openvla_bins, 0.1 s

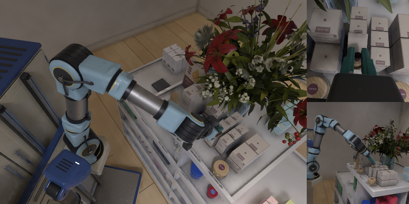R 243 94 777, 59 9 80, 55 68 -49, 10. Camera 809, 0 -60 -80

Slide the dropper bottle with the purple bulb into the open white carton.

128 132 134 128 128 128 24
